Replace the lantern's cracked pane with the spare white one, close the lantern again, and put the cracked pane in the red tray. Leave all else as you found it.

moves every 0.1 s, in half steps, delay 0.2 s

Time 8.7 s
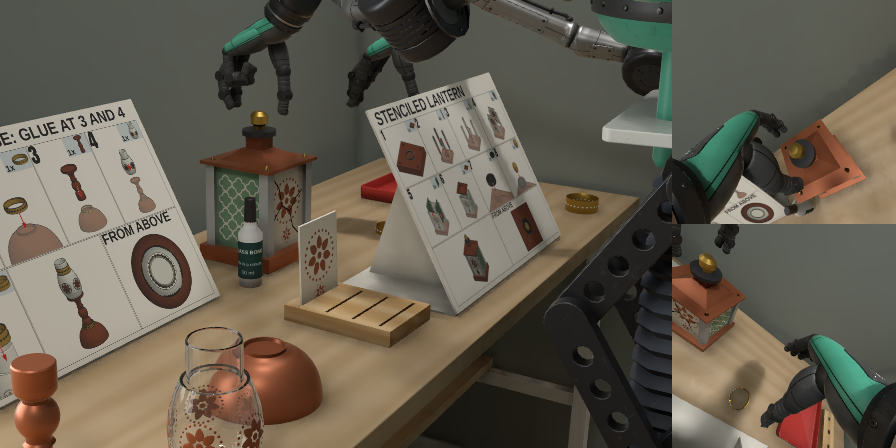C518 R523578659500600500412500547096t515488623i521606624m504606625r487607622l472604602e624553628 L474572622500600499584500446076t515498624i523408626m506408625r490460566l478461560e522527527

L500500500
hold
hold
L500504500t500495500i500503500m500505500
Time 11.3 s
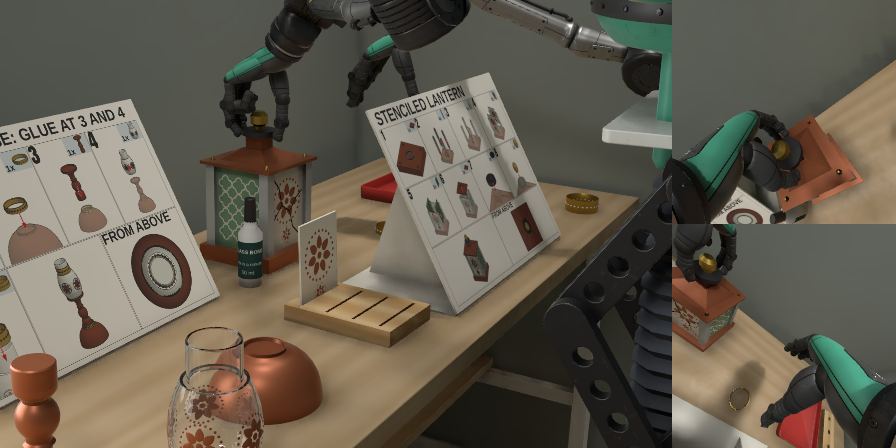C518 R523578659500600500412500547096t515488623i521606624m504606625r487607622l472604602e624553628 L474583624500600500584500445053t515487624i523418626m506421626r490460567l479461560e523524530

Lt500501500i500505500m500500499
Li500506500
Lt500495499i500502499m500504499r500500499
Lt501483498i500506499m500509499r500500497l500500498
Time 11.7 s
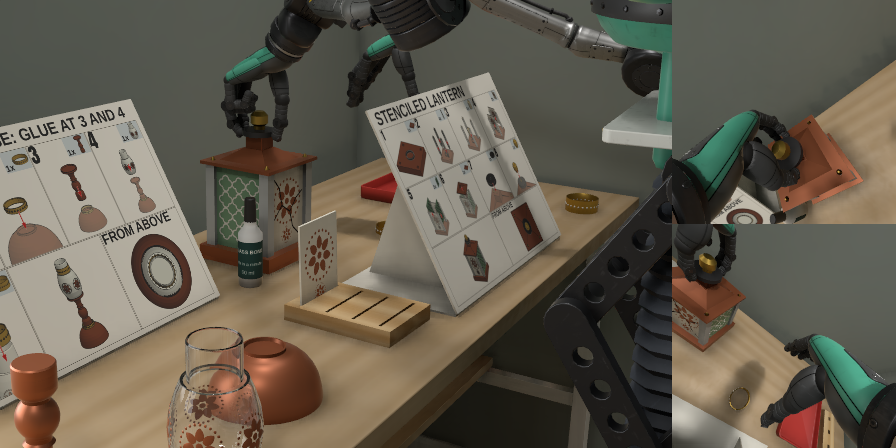C518 R523578659500600500412500547096t515488623i521606624m504606625r487607622l472604602e624553628 L474583624500600500584500445048t515486625i523423626m506423625r490460567l479461560e523524530

Lt502474495i499510498m500512497
Lt502473494i499512498m500513497r500500497l501500497
Lt502473494i499514497m500514496r500500497
Lr500500497l501500498
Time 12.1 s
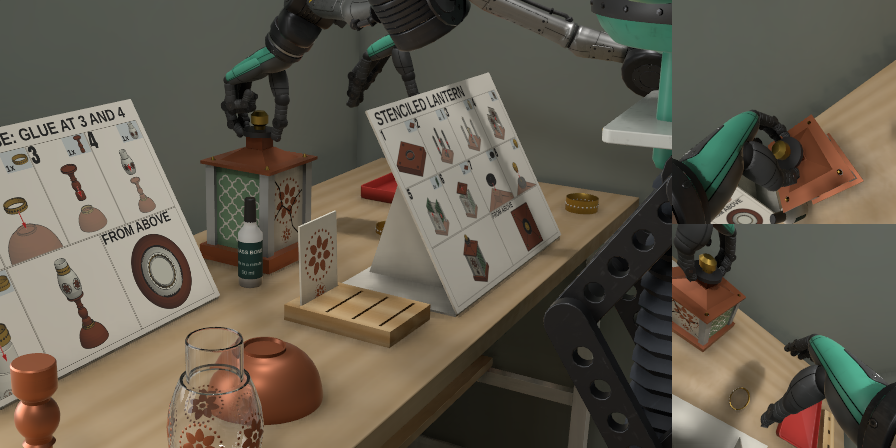C518 R523578659500600500412500547096t515488623i521606624m504606625r487607622l472604602e624553628 L474583624500600500584500445044t515484624i524424625m506425625r490460564l479460558e523524530

Lr500500497l500500498
L500496500i498513498r500500497l500500498
L500494500e494490500
L500492500r500499497l500499498
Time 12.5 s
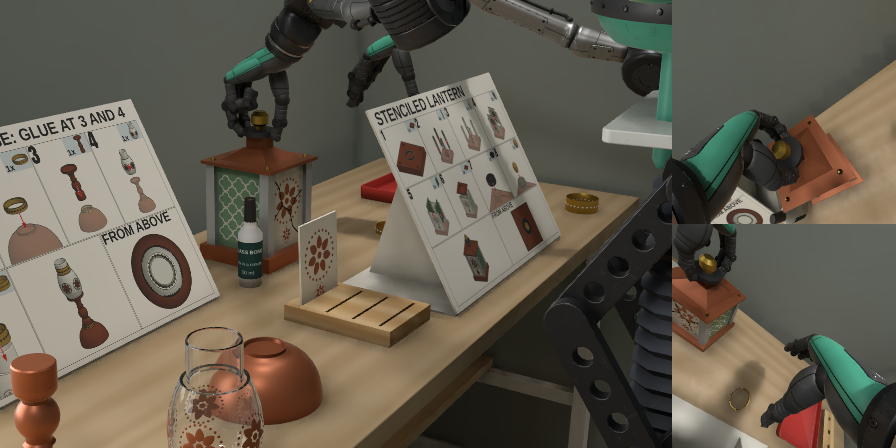C518 R523578659500600500412500547096t515488623i521606624m504606625r487607622l472604602e624553628 L474583624500600500584500445044t515484624i524425625m507425625r490460561l479460555e523524530

L500492500
L500492500e493490498
L500492500r500499499l500499498
L499494498
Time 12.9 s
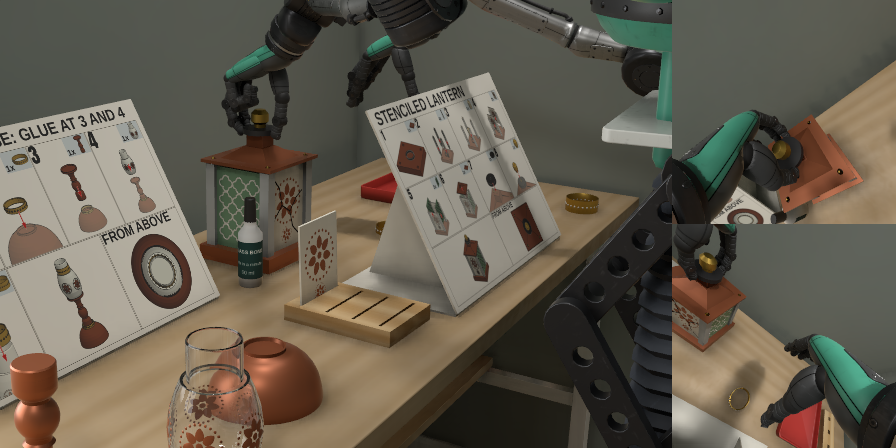C518 R523578659500600500412500547096t515488623i521606624m504606625r487607622l472604602e624553628 L474582624500600500584500445044t515484624i524425626m507425625r490459558l479460553e522523530

L502496499
Lt503473494r499499499
L500496500
hold
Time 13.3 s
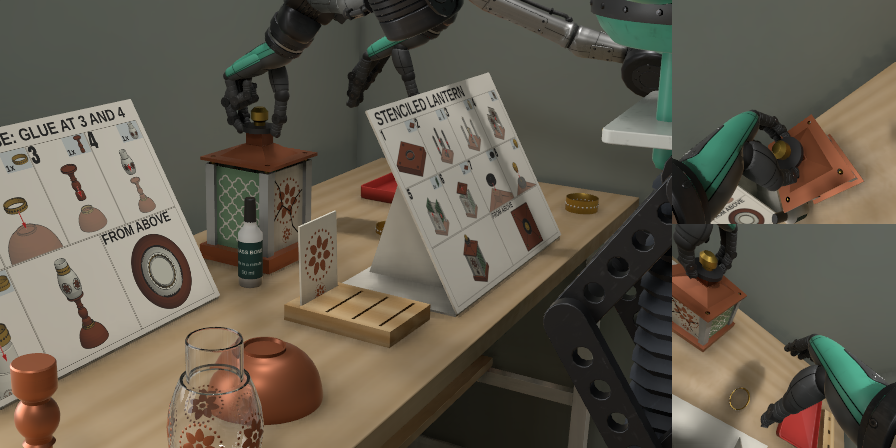C518 R523578659500600500412500547096t515488623i521606624m504606625r487607622l472604602e624554628 L474581624500600500584500445044t515484624i524425626m507425625r490459557l478459551e521522529

hold
hold
L502494499e494490500
L502488499
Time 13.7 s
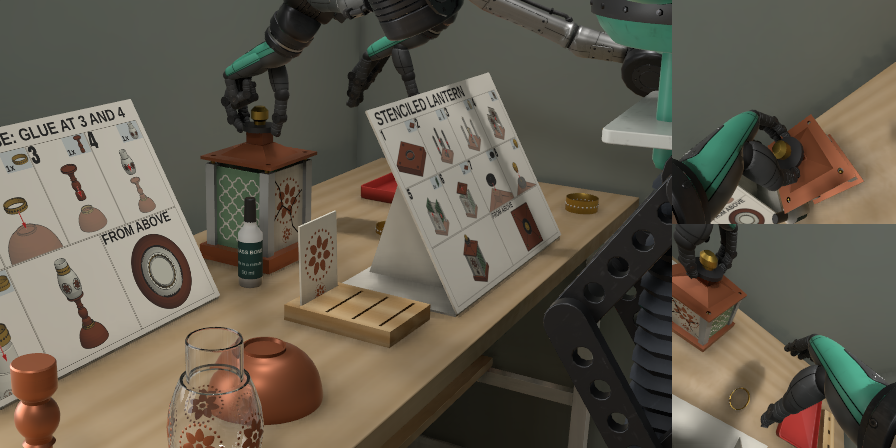C518 R523578659500600500412500547096t515488623i521606624m504606625r487607622l472604602e624554628 L474581624500600500584500445044t516484624i524425626m507426625r490458556l478458551e521522529

L500480500
L502478499
L500474500
L499474498
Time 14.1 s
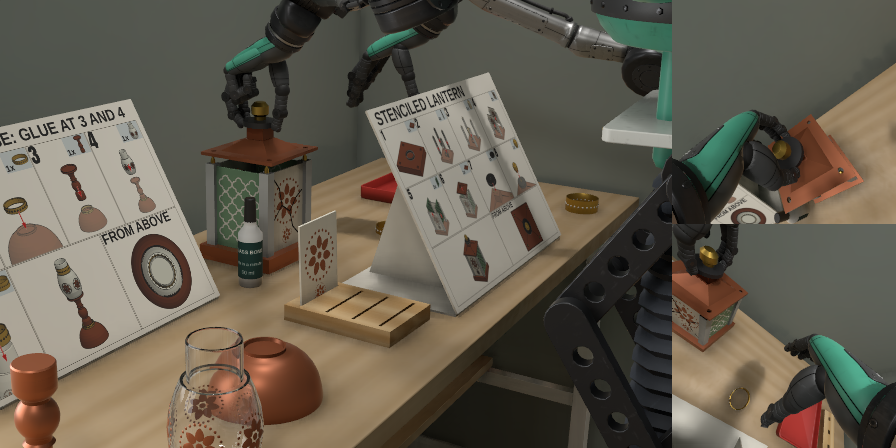C518 R523578659500600500412500547096t515488623i521606624m504606625r487607622l472604602e624553628 L474578624500600500584500445044t516484624i524425626m507426625r490458556l478458551e520520529

L500478500
L500484497
L505486493
L508484485500502500500
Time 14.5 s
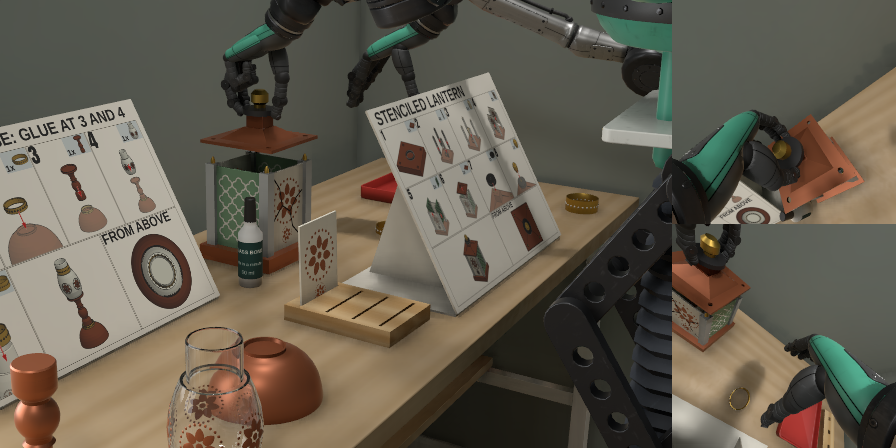C518 R523578659500600500412500547096t515488623i521606624m504606625r487607622l472604602e624553628 L474574624500600500584500445044t516484624i524425626m507426625r490458556l478458551e519519528

L513480476500506500500e469498460
L516476466500510500500
L515478459499512498500
L514484454499512498500
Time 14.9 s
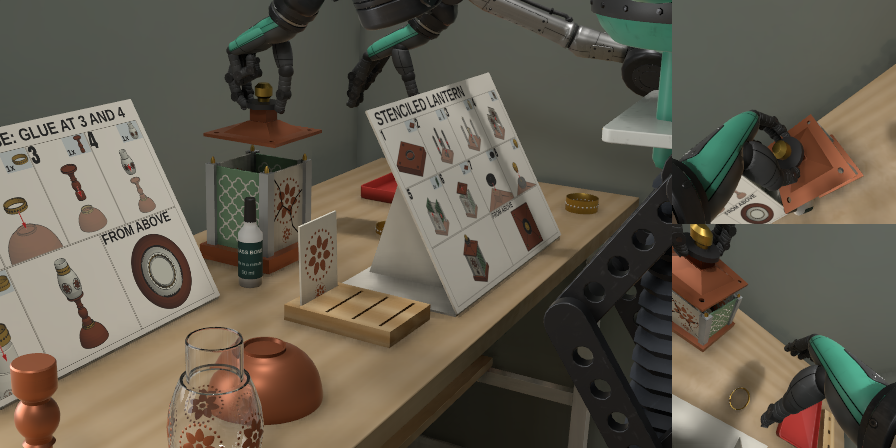C518 R523578659500600500412500547096t515488623i521606624m504606625r487607622l472604602e624553628 L476571620499600500582501443044t516484624i524425626m507426625r490458556l478458551e515519524

L511492448500514497500
L509496445502516499500t501473494r500499500
L504496442500516500500
L501496442499516498500
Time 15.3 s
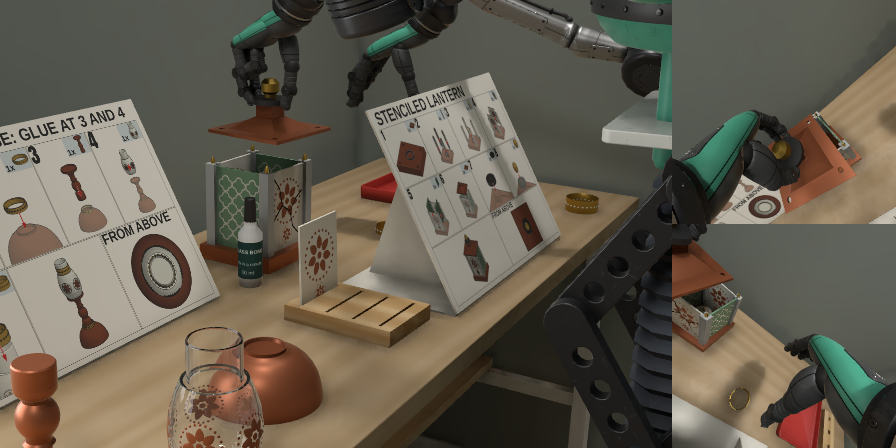C518 R523578659500600500412500547096t515488623i521606624m504606625r487607622l472604602e624554628 L478568611500600500577500436044t516484624i524425626m507426625r490458556l478458551e509520512

L495496441499518498500
L491496442499518498500
L485496445500518500500e488492439
L482498450500516500500
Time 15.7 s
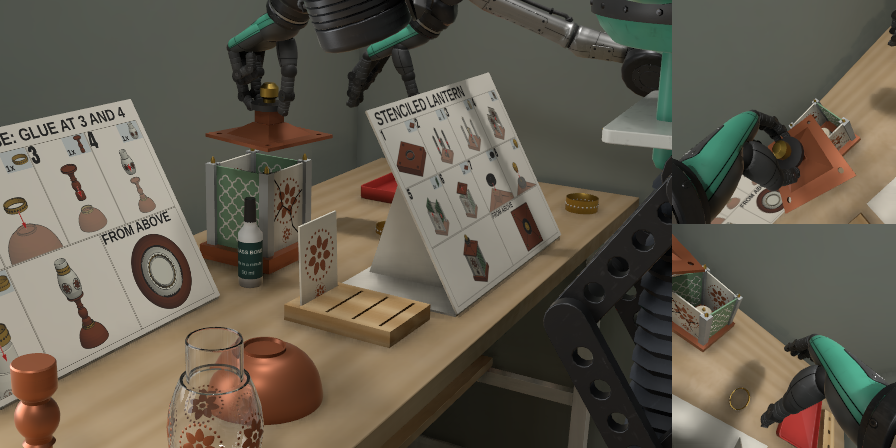C518 R523578659500600500412500547096t515488623i521606624m504606625r487607622l472604602e624554628 L478568599500600500568501427044t516484624i524425626m507426625r490457556l478458551e505522498

L477498451500516500500
L478502453499516498500
L477500451499516498500
L476498453502518499500
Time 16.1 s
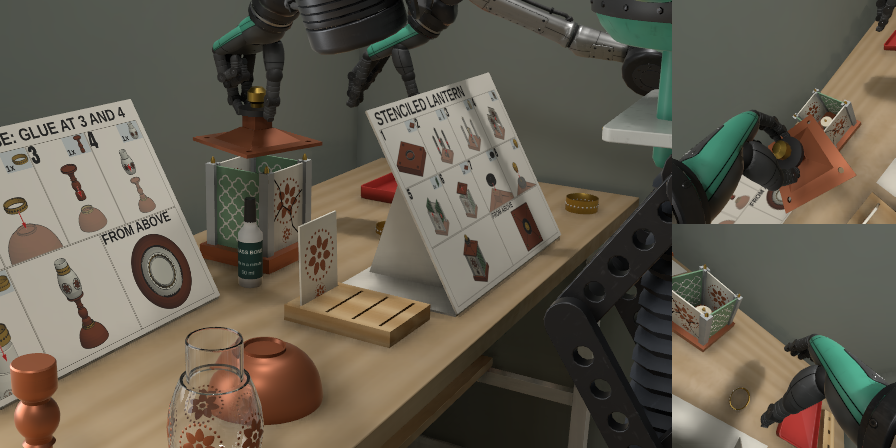C518 R523578659500600500412500547096t515488623i521606624m504606625r487607622l472604602e624553628 L474568589499600500560500420044t516484624i524425626m507426625r490457556l478458551e503521486

L476496453502518499500
L477498451500516500500
L476498453500516500500
L474498451500516500500
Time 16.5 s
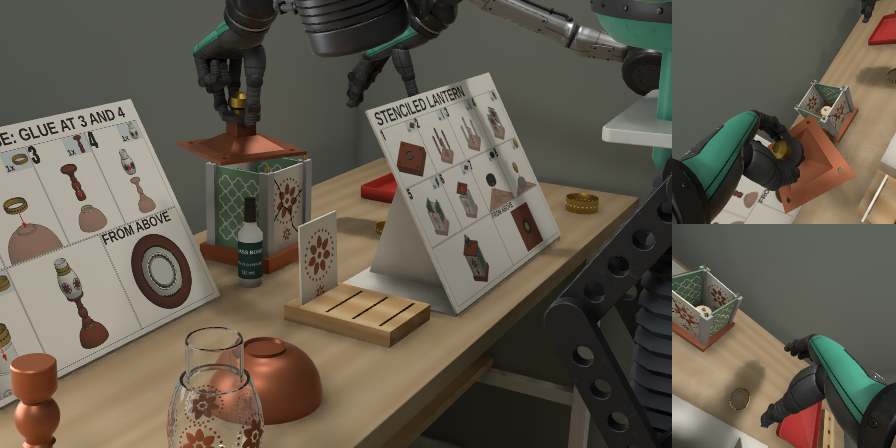C518 R523578659500600500412500547096t515488623i521606624m504606625r487607622l472604602e624553628 L470568579500600501549500413044t516484624i524425626m507426625r490457556l478458551e503520477

L474498451499516498500
L473500449499516498500
L473500449500516500500e504488468
L473498449500516500500
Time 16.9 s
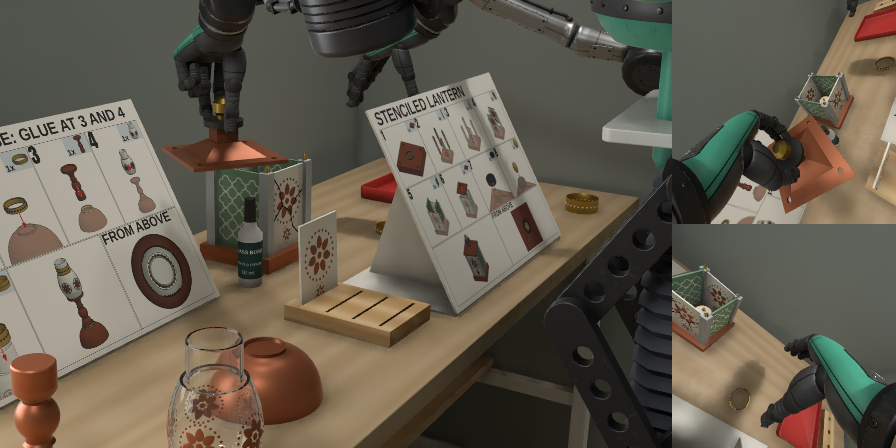C518 R523578659500600500412500547096t515488623i521606624m504606625r487607622l472604602e624553628 L465568569500600500539500408044t516484624i524425626m507426625r490457556l478458551e504519469

L473498449500516500500
L476498450500518500500
L475500448500518500500
L474498451500516500500
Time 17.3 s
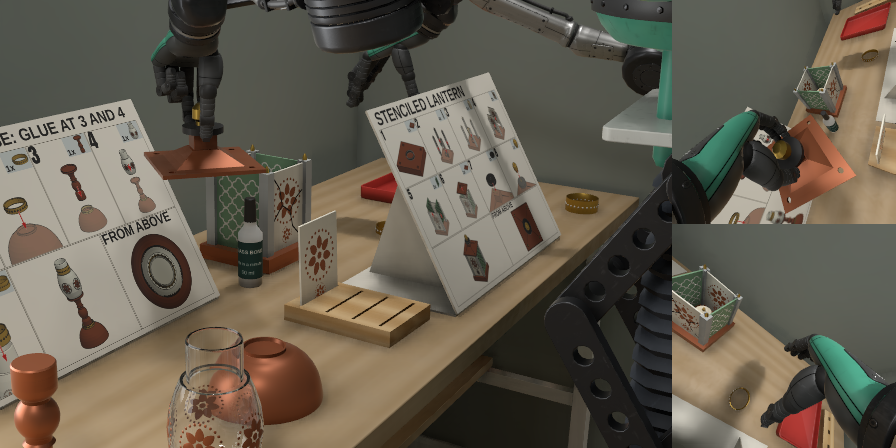C518 R523578659500600500412500547096t515488623i521606624m504606625r487607622l472604602e624553628 L459568559500600500528500404044t516484624i524425626m507426625r490457556l478458551e505517463

L474500451499514498500
L477500457499514498500
L482500466500512500500
L488498476500508500500
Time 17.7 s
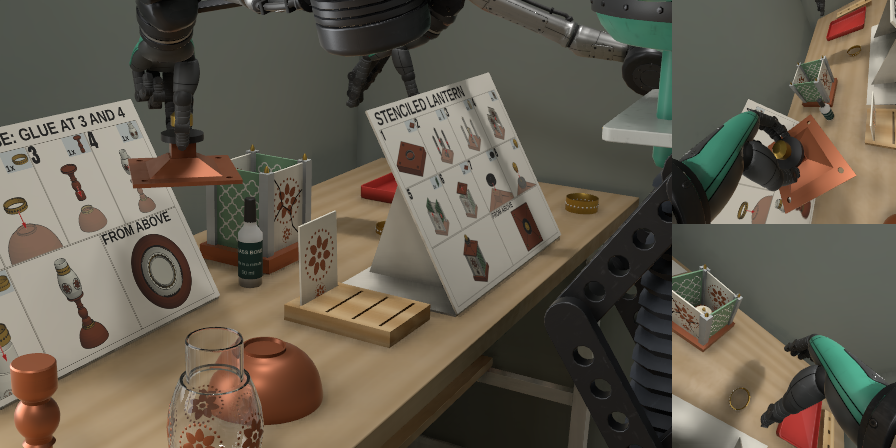C518 R523578658500600500412500547096t515488623i521606624m504606625r487607622l472604602e624553628 L454568549500600500517500401044t516484624i524425626m507426625r490457556l478458551e506517459

L494498487500504500500
hold
hold
hold
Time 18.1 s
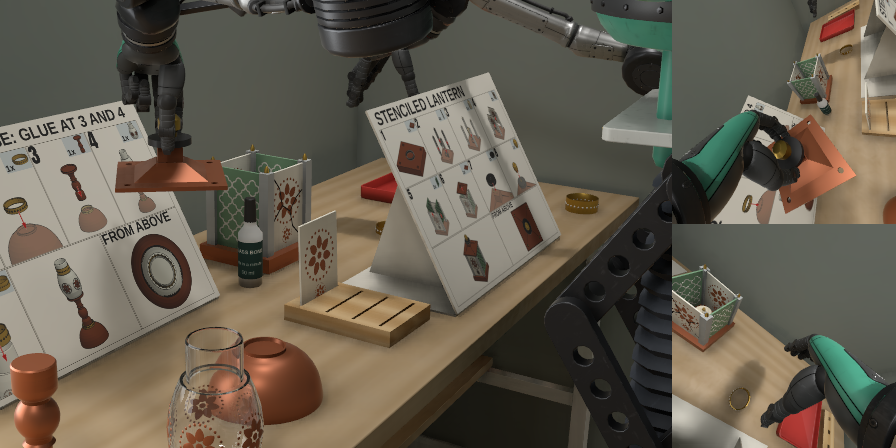C518 R523578658500600500412500547096t515488623i521606624m504606625r487607622l472604602e624553628 L452568545500600500512500401044t516484624i524425626m507426625r490457556l478458551e507517458

hold
Ri501500500r500492501l500499501
Ri502500500m501500500r500462496l502480507
Rm502500500r502438471l505448498
Ri502500500r503449450l507439471
Rr503477453l505462452
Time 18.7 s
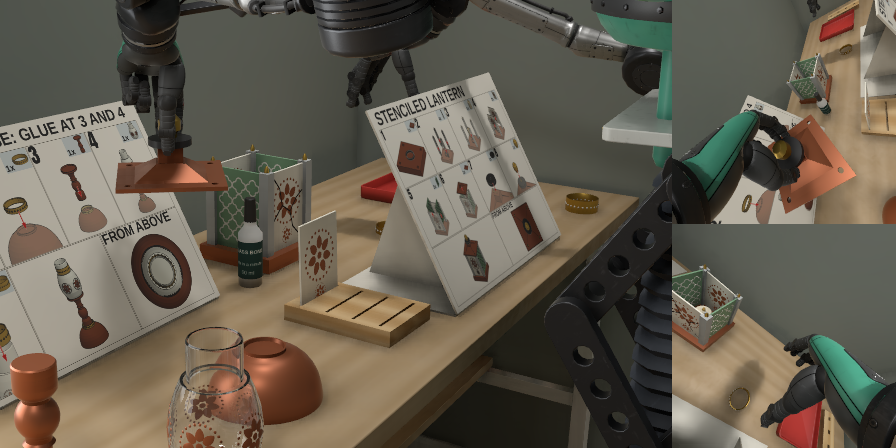C518 R523578659500600500412500547096t515488623i523605624m505606625r487563614l474577609e624553628 L452568545500600500512500401044t516484624i524425626m507426625r490457556l478458551e507517458

Rl502489465
Rr500500492l500501484
Rl501500497
R496498495t500505501i500491501m500494500r500500499l500500497 Lt500473493m499514495
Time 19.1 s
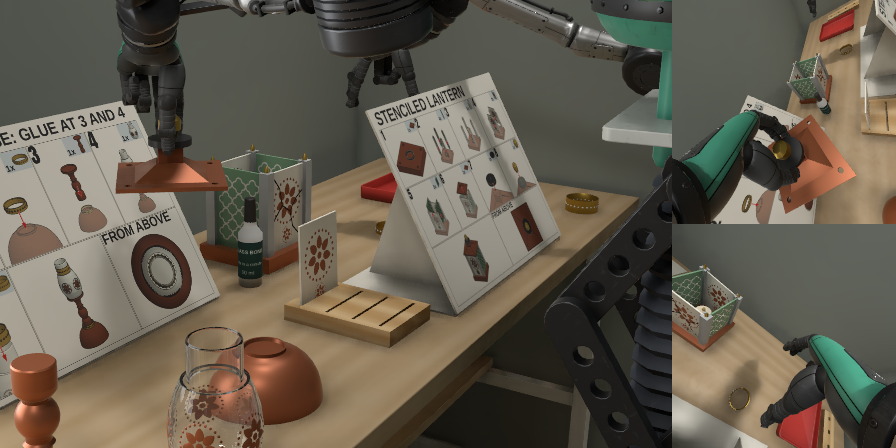C518 R523578659500600500412500547096t515488623i524605624m506606625r490540568l479538563e624553628 L452568545500600500512500401044t516484624i524425626m507426625r490457556l478458551e507517458

R487498488t500511501i500486501m500489500
R475500477500502500500t500512501i500487500m500488500
R465500464t500513500i500489500m500488500
R455498456500504500500t500512500i500488500m500488500
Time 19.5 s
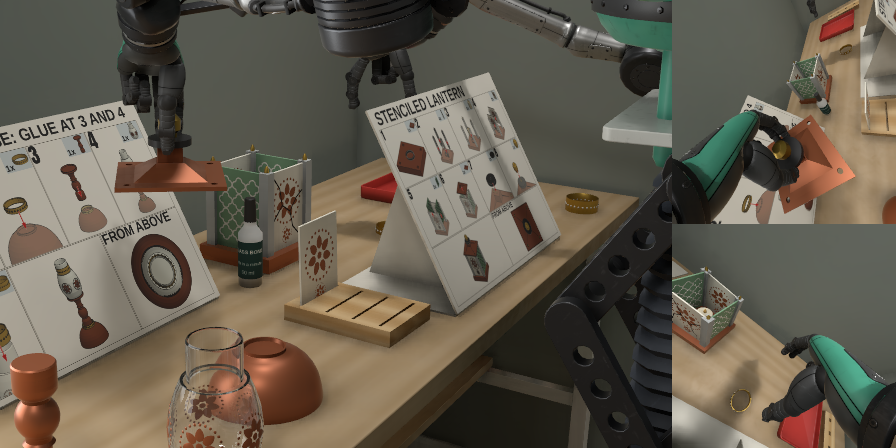C518 R522578657500600500412500547084t515496624i524593626m506598625r490540566l478539560e623553627 L452568545500600500512500401044t515484624i524425626m506426625r490457556l478458551e507517458

R452498452t500513500i500488500m501488500
R450498450500502500500t500512500i500490500m501488500
R450500450500502500500t500510500i500495500m500495500
R450498450500504500500t500503500i500497500m500495500
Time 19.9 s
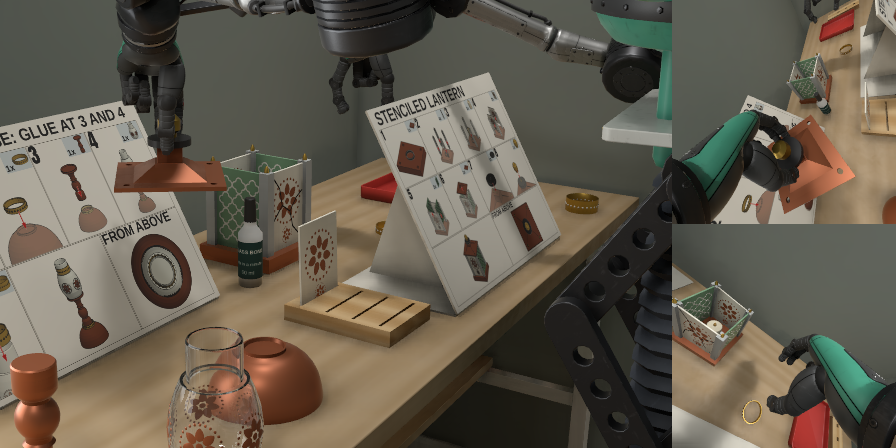C518 R513578648500600500413500549053t515512624i524578625m506582625r490540566l478539559e615555625 L452568545500600500512500401043t515484624i524425626m506426625r490457556l478458551e507517458

R452498452t500502500m500496500
R452498452501502502500t500503499i500497499m500497499r500500499
R454500452501502502500t500501500i499500500m500499500r499500500
R456502454500504500500i500501500
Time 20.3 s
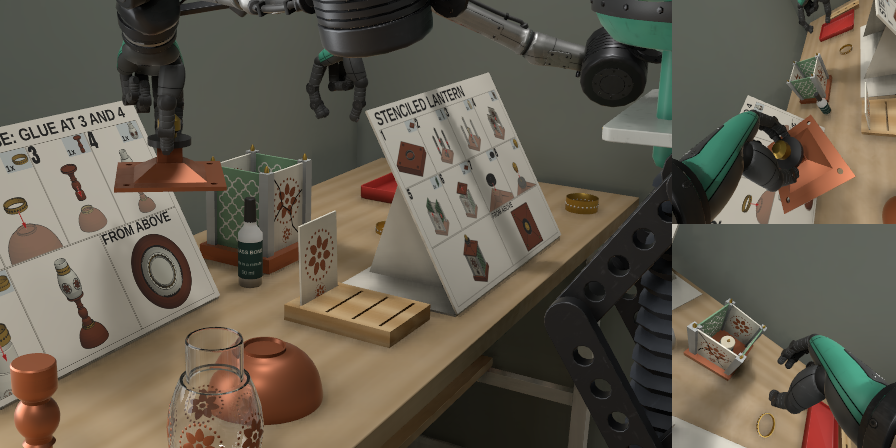C518 R503578638500600500414500551041t515518624i524574625m507575625r490540566l478539559e606555621 L452568545500600500512500401043t515484624i524425626m506426625r490457556l478458551e507517458

R457506455
R459516454
R459526454501502502500r501500500 Lt502473494
R461536454e475498482
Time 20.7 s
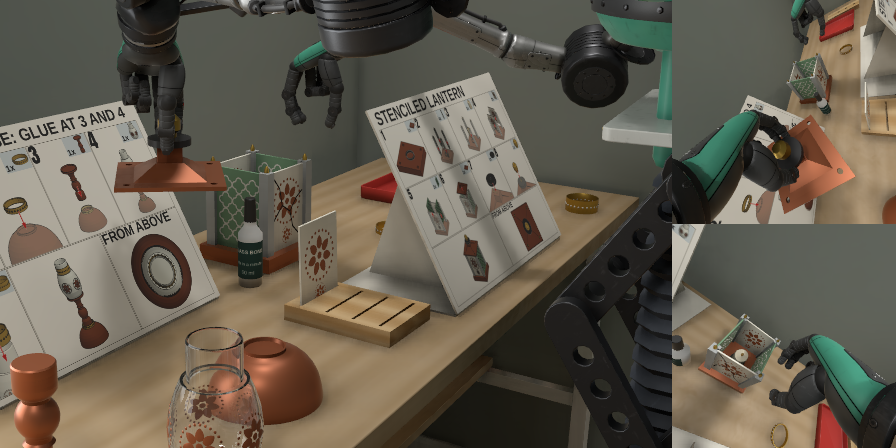C518 R494579629500600500415500553041t515519624i524574625m507575625r489540566l478539559e597555616 L452568545500600500512500401043t515484624i524425626m506426625r490457556l478458551e507517458

R464538457e478494495
R472536466498502501500
R479528476498502501500e486494499
R490518485 L500496500
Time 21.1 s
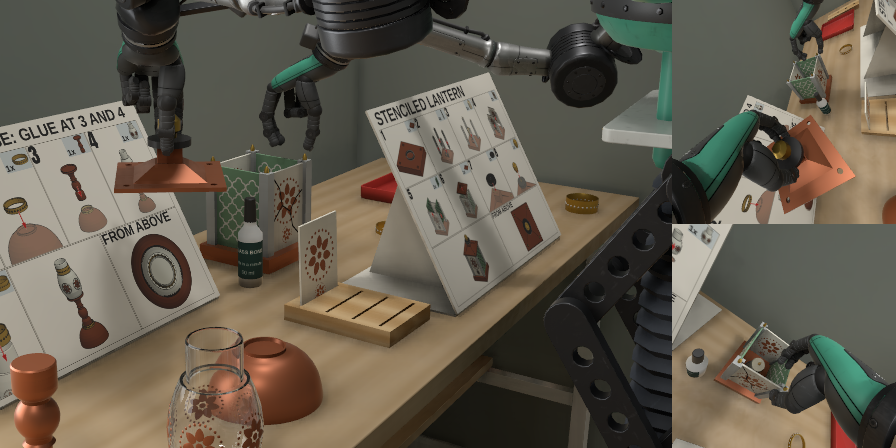C518 R486586620500600500416500554041t515519624i524574625m507575625r490540566l478539559e591554612 L452569545500600500512500401044t515484624i524425626m506426625r490457556l478458551e507517458

R496508495
hold
R500498500
hold
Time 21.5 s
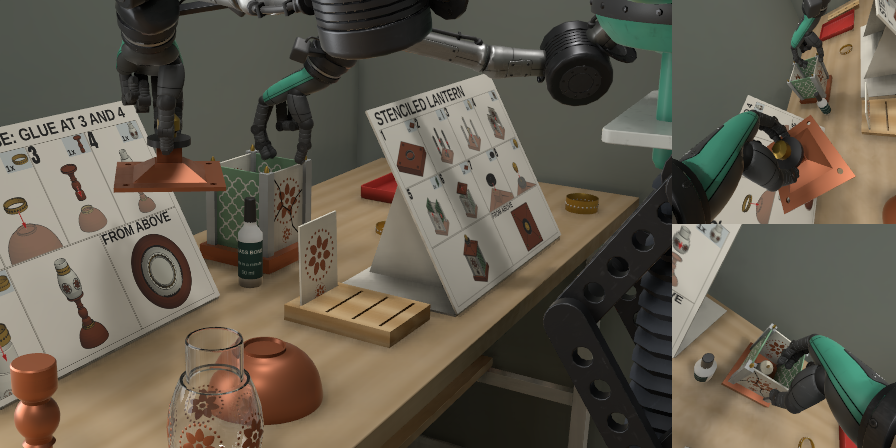C518 R484590617500600500416500554041t515519624i524574625m507575625r491540566l478539559e589554611 L452568545500600500512500401044t515484624i524425626m506426625r490457556l478458551e507517457

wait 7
R502502499t500505500i500495500m500495500
R503508500t500511500i500490500m500490500
R503514500t500508499i499497500m500496499r500500499
R503518500t500501500i500499500m500499500r499500500
R503522500t500502500i500497500m500497500
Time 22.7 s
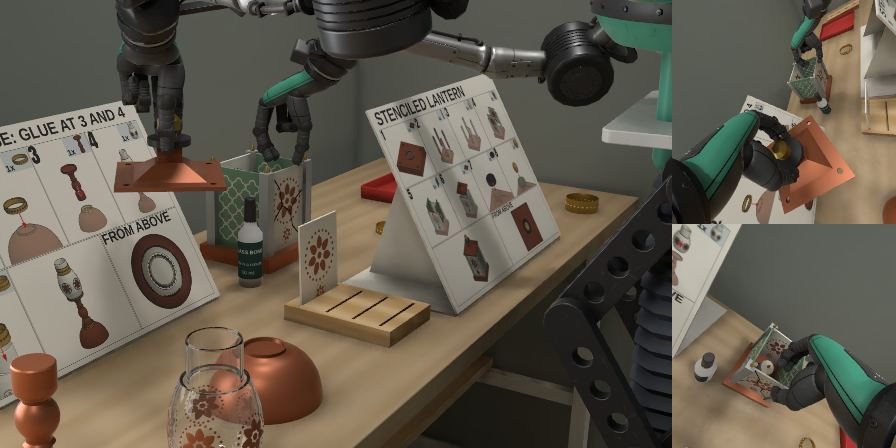C518 R484591617500600500416500554027t515526624i524568625m507568625r491540566l478539559e589554611 L452568545500600500512500401044t515484624i524425626m506426625r490457556l478458551e507517458

R503524500t501511498i500493499m500493499r500501499l501501499
R503524500t500501500i500499500m500498500r500501500l501500500
R502520499t500503499i500498499m500498499
R502516499t501511497i499494499m499494498r500500498l500500498e501498504
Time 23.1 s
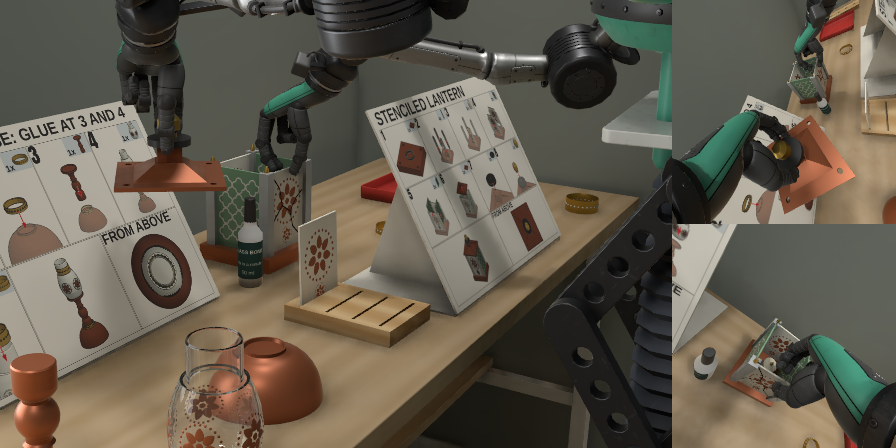C518 R484595617500600500416500554016t516533623i524564625m507563625r490540565l479539559e590555611 L452568545500600500512500401044t515484624i524425626m506426625r490457556l478458551e507517458

R502510499t500501500i499500500m500499500r500499500l500501500
R501504502500502500500t500504499i500498500m500498500r500500499l500501499
Rt499491502i501503501m500504502r500500502l500500502
Ri501502501
